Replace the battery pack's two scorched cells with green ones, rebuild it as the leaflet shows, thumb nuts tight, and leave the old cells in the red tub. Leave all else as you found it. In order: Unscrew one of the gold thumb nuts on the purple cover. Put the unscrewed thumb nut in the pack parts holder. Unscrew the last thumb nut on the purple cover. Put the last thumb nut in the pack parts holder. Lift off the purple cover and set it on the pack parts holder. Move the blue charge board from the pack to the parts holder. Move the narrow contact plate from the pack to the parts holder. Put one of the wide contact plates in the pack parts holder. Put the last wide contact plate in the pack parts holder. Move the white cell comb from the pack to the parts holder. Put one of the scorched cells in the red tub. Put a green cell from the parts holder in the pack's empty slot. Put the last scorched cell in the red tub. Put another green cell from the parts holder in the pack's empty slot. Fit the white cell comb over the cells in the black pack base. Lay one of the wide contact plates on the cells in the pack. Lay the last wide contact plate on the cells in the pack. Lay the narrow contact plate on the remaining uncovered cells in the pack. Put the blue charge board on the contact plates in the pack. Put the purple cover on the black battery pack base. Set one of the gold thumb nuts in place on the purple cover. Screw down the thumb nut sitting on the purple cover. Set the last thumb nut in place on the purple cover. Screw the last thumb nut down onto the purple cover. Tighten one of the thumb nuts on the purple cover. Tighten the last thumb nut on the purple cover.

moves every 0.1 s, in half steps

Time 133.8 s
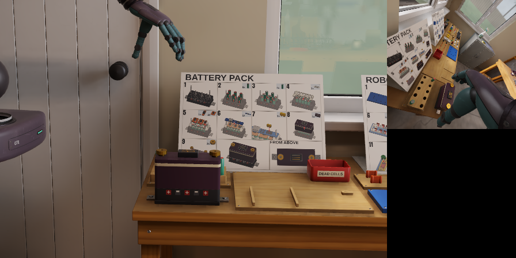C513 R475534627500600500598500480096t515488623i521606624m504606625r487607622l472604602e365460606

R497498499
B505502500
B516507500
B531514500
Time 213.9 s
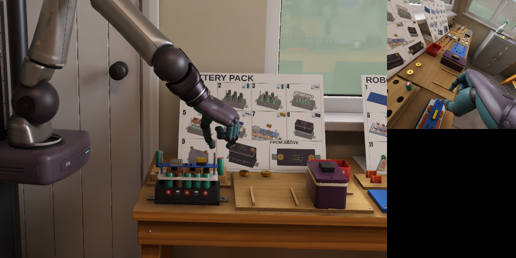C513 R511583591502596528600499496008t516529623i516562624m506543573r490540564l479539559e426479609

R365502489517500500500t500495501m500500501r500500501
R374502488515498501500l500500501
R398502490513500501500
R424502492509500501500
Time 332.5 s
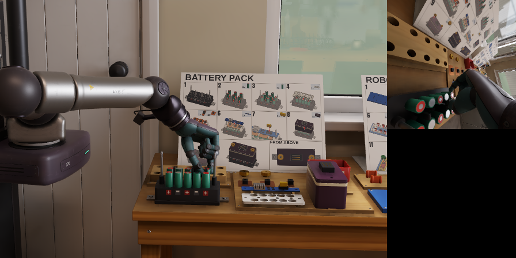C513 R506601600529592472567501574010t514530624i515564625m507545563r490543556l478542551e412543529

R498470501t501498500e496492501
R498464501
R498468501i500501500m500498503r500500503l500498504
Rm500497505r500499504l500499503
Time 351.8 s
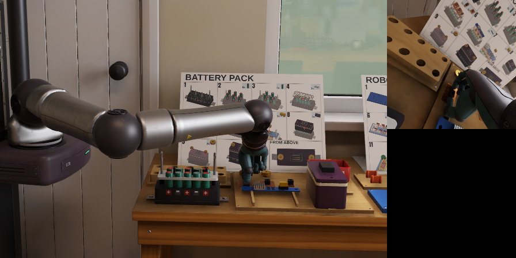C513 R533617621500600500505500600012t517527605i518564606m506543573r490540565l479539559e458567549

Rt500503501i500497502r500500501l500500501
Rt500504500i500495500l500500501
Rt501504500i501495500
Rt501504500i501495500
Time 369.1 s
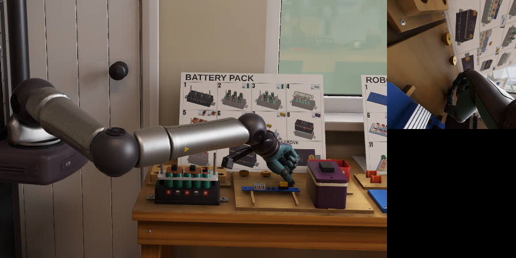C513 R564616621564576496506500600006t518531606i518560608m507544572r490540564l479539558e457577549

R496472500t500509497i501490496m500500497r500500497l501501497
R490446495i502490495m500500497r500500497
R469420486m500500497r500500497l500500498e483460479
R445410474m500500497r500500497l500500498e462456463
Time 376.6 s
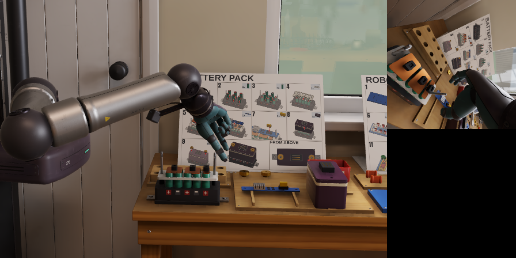C513 R515589597550586499501500600068t515507625i523588626m506591626r490540566l478540560e418563528

R572538520501502542500t500505500i500496500m500489500
R572536520501502542500t500503500i500497500m500495500e618482545
R570538521501502542500t500503500m500500499e616492552
R570538521501502542500t500508499i500495499m500498499r500500498l501500498e613496562
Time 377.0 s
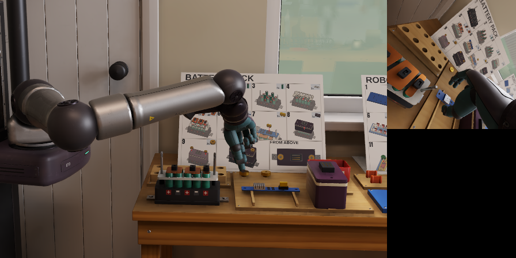C513 R529597601523597500503500600053t515513624i523581626m506582625r490540566l478539560e438560535

R570538521500502540500t500502500i500499500r500501500l501500500e612494569
R560536518501502536500t500499500m500499500r500500501e598502568
R551524515500502528500e579502562
R530518510500500517500t500498500m500501501
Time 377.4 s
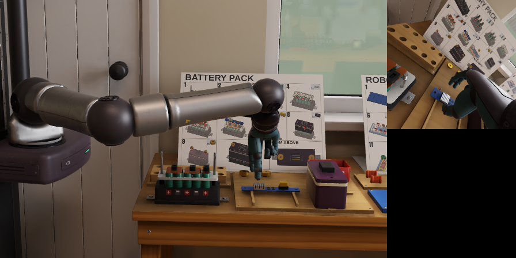C513 R538603604502600500504500600051t515514624i523580626m506580625r490540566l479539560e455559547

hold
R503498501499500503500
hold
hold
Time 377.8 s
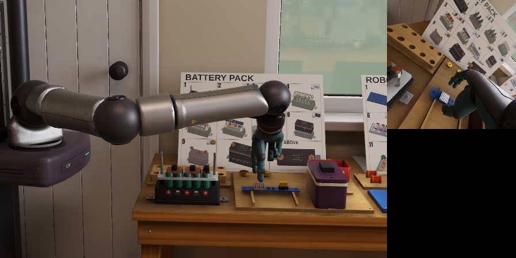C513 R539603604500600500503500600052t515514624i523580626m506581626r490540566l479539560e459560549

R497516497t500505500i500495500m500495500
R495532498500502500500
R495540498t500505500i500495500m500495500
R496534500t500504500i500494500m500495500
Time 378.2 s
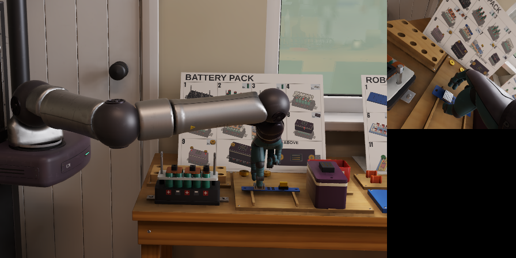C513 R539608604500600500504500600041t515519624i523575626m506575626r490540566l479539560e458561549

R497522499t500504500m500495500
Rt500504500i500494500m500494500
R498502501t500504500i500494500m500494500
Rt500504500i500494500m500494500
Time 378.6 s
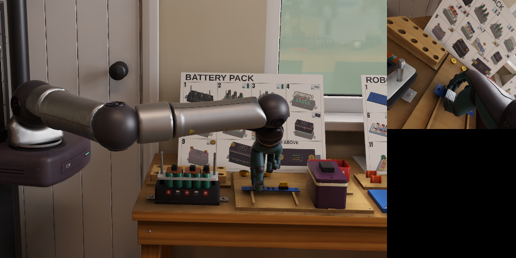C513 R539611604500600500504500600029t515523624i523567626m506568626r490540566l479539560e458563549

Rt500504500i500494500m500494500
Rt500505500i500494500m500494500
Rt500505500i500494500m500494500
Rt500501499i500498499m500499499
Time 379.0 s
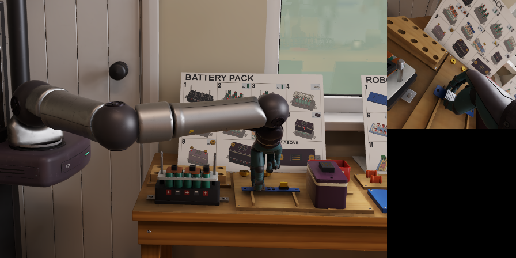C513 R539611604500600500504500600021t515526625i524562626m506562626r490540566l479539560e458563549

Rt501509497i499496498m500496497r500500499l500500499
Rt501518495i499493497m500493496r500500497l500500497
Rt502523493i499490497m500490496
R498494501r500500497l501500497
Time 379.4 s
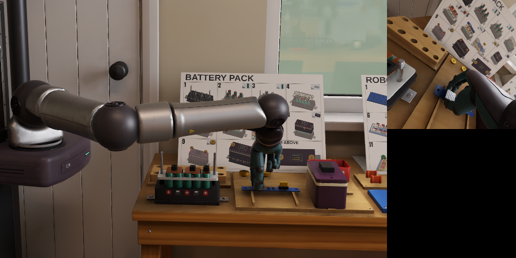C513 R539611604500600500504500600019t515528624i524561625m507562625r490540563l479540557e458563549

R496476500t502521494i498489497r500500497
R493450498i498489496r500500497l500500498e495480498
R478424498r500500497l500500498e483466489
R461408493e473462480
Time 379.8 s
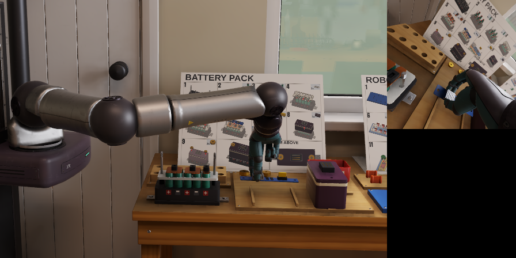C513 R537602603500600500504500600019t515528624i524561625m507562625r490540560l479540554e457560548

R441398490r500501497l500501498
R426398490
R410412487
R398424485r499501499l500501498e422466457
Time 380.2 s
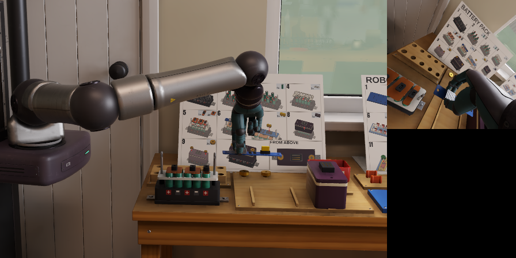C513 R524586601500600500504500600019t515528624i524561625m507562625r490541558l479541553e448551542

R387442483e410480453
R380456481e403492453
R375466481r500501499e398496455
R375476481
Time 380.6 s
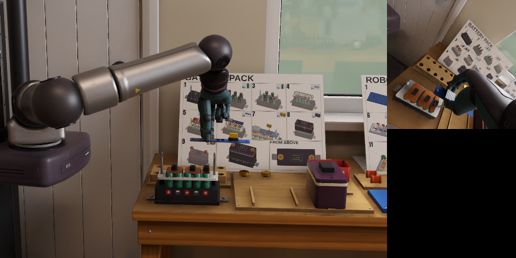C513 R504578598500600499504500600019t515528624i524561625m507562625r490542556l478541551e432548534

R382492483
R398510485
R433530491
R464540496
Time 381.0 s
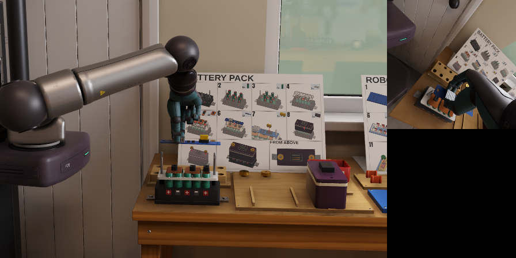C513 R488580596500600500504500600019t515528624i524561625m507562625r490542556l478541551e415549529

R489532500500498500500
hold
hold
hold
hold
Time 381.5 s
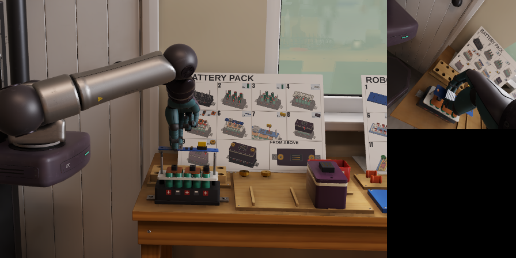C513 R487583595500600500504500600019t515528624i524561625m507562625r490542556l478541551e414551528

R497500503500502500500e499510498
R498504505499504498500e495508498
R498506505
R497506503499504498500
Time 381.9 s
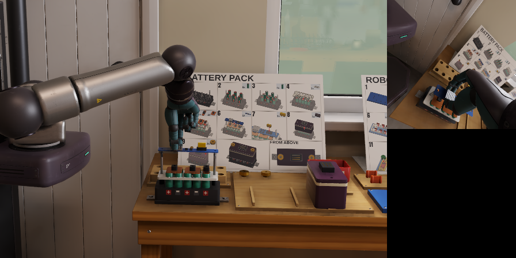C513 R487584596501600499505501600019t515528624i524561625m507562625r490542556l478541551e414552528

R499504503499502498500t503521493r500501499
R499504503
R498504501
hold
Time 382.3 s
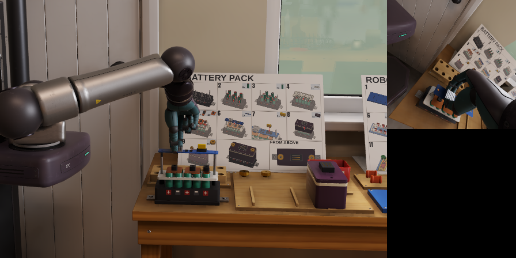C513 R487585596501600499506501600019t516528624i524561625m507562625r490543556l478541551e413552528

R497502499
R498502501
R499504503
R499508503
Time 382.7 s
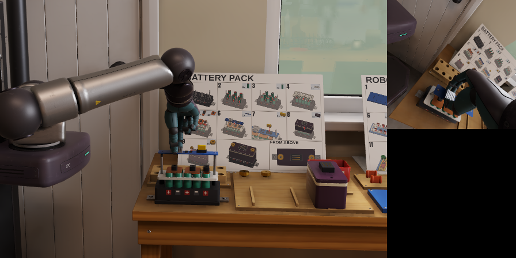C513 R487586596501600499506501600019t516528624i524561625m507562625r490543556l478541551e413553528

R498512505
R498512505
R498512505
R498508501
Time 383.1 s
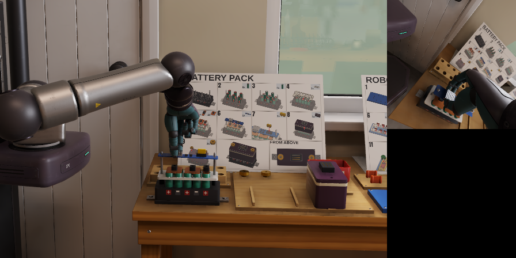C513 R487588596501600499506501600019t516527624i524561625m507561625r490543556l478541551e413553528

R497506499
R499502496
R499500496
R499500498
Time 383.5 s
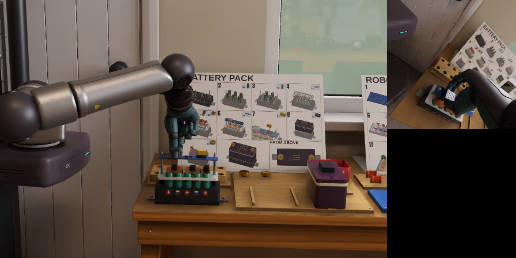C513 R487589596501600499506501600019t516528624i524561625m507562625r490543556l478541551e413554528

R499500503
R500500506
hold
R499498503
R497498499
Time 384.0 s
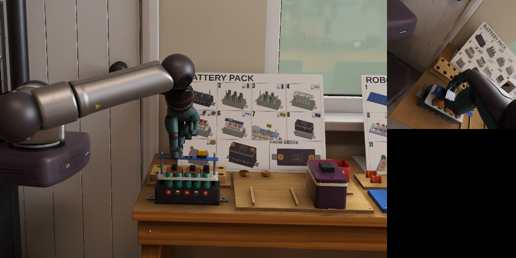C513 R488589596501600499506501600019t516528624i524561625m507562625r490543556l478541551e413554528

R497498497
R497500497
R496500500
R495500504
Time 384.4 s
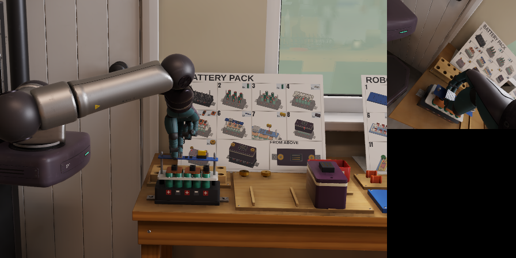C513 R487589596501600499506501600019t516528624i524561625m507562625r490543556l478541551e412554528

R496500506
R496500506
R497500503
R498500501
hold
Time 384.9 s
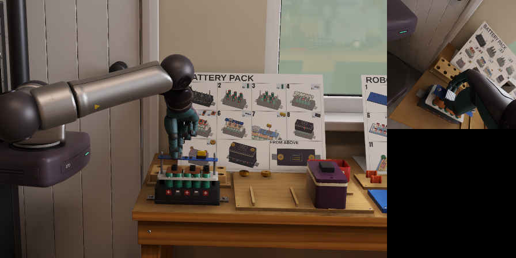C513 R487589596501600499506501600019t516528624i524561625m507562625r490543556l478541551e412554528

R498504501
R498508501
R498510501
R498512501e502514499
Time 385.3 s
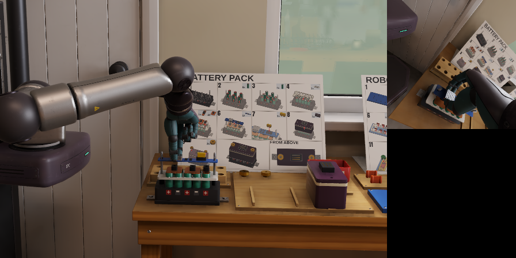C513 R487591596501600499506501600019t516528624i524561625m507562625r490543556l478541551e412554528

R498512501
R498514501
R498514501
R498512501
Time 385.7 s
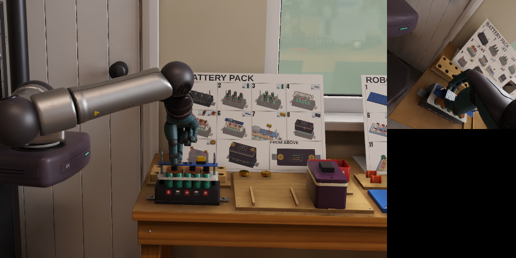C513 R487593596501600499506501600019t516528624i524561625m507562625r490543556l478541551e412556527

hold
hold
hold
Rt502511497i499495498m499495498
Rt500499500i500499500m500499500
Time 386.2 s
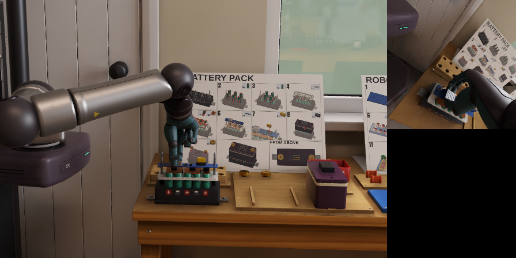C513 R487594596501600499506501600020t516527624i524561625m506562625r490543556l478541551e412557527

Rt500498500i500502500m500502500
R499496503t500496500i500504500m500504500
R498474501t500491500i500512500m500513500r500499502l500499501
R503450501t500479500i500523500m500523500r500497503l501497503
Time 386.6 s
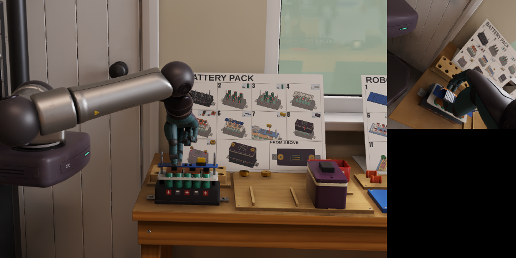C513 R487592596501600499506501600036t515520624i524570625m507571625r490542557l478541551e412556527

R517436500500506500500t500471500i500531500m500531500r500498506l501498505
R535438502500514500500t500480500r500499504e527466509
R556460500500526500500l500500502
R571482501500538500500r500500502l500500502
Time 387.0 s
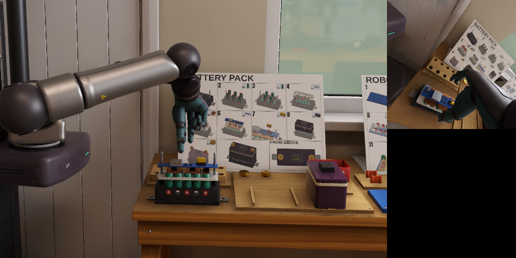C513 R494583596501600499516501599087t515496624i524598625m507598625r490540562l479539556e416550529

R584500500500546500500
R592504501500548500500r500500502e539478513
R596506500499548498500r500500502l500500502
R598506499501548497500r500500502
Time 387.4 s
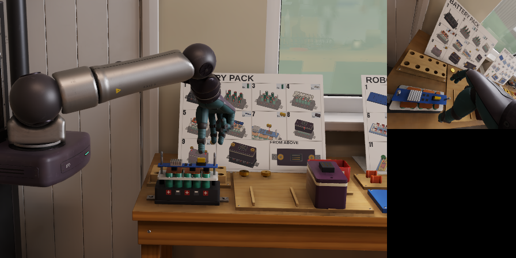C513 R510583596500600499543501590088t515495624i524598625m507598625r490540564l478539558e422546531

R596508500501550497500r500500502
R596508500501550497500l501500501
R598508499499550498500e551470528
R598508499499548498500
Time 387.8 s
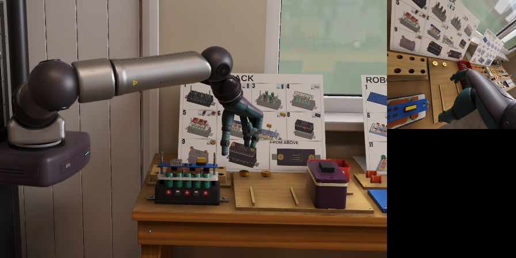C513 R527585595500600499567500574088t515495624i524598625m507598625r490540566l479539559e430540535

R599508501499548498500
R598508499499548498500
R598506499499550498500e561472543
R598508499499550498500e563474547
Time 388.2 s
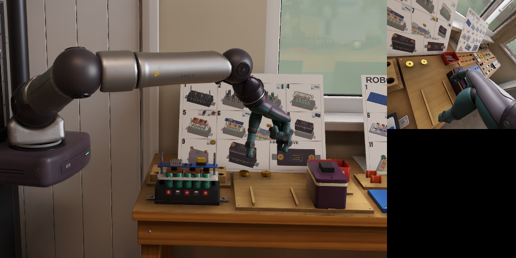C513 R544586595500600499585501552088t515495624i524598625m507598625r490540566l479539559e440535542

R598508499501550497500
R598508499499548498500
R598506499499548498500
R599506501499548498500e574490570
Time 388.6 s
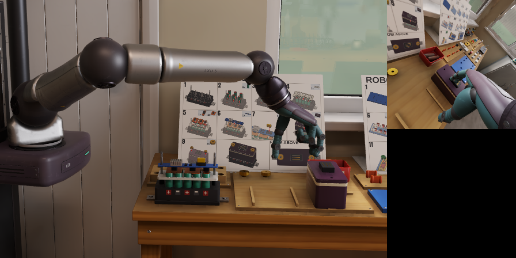C513 R561588595499600500597501525088t515495624i524598625m507598625r490540566l479539559e452531551

R596508500499550498500e573500573
R592508500499546498500
R572506498499538498500
R551502500499526498500
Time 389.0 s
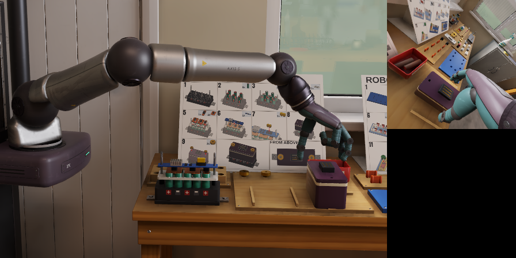C513 R576589595500600500600500500088t515495624i524598625m507598625r490540566l479539559e463531564

R525500499499516498500
R511500500
hold
hold
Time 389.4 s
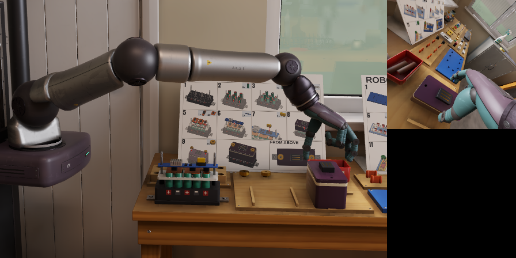C513 R579589595500600500600500495088t515495624i524598625m507598625r490540566l479539559e466531567

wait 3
R497498497
hold
R497498497
hold
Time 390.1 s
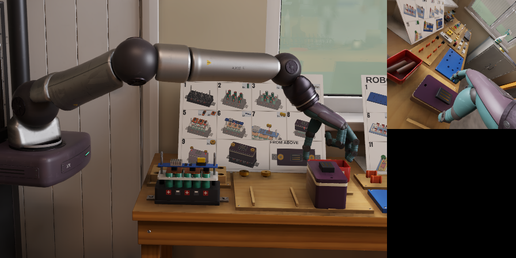C513 R579590595500600500600500495088t515495624i524598625m507598625r490540566l479539559e466531567

hold
R497528499
R499556498
R499570498e510534492
R497562499
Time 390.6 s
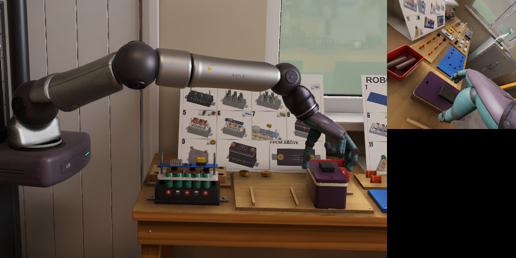C513 R579597595500600500600500495088t515495624i524598625m507598625r490540566l479539559e467534566

R496538500
hold
R498502501
hold
hold
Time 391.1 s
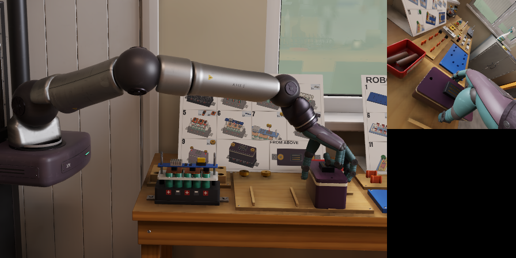C513 R579602595500600500600500495088t515495624i524598625m507598625r490540566l479539559e467536565

hold
Rt500505500i500495500m500495500
hold
Rt500505500i500495500m500495500
Rt499505500i500495500m500495500
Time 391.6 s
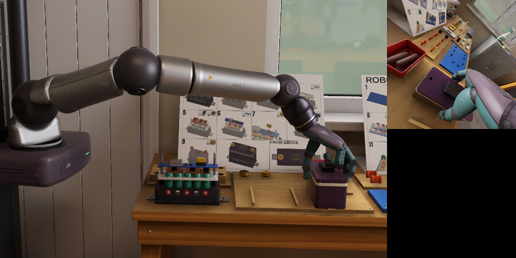C513 R579602595500600500600500495076t516501624i524592625m507593625r490540566l479539559e467536565

Rt499505500i500495500m500495500
Rt500505500i500495500m500495500
Rt500504500i499500500m500495500
Rt500504500i500497500m500498500
Rt501514500i499492500m500494499r500500498l500501498
Rt501524499i499487500m500489499r500500497l500500497
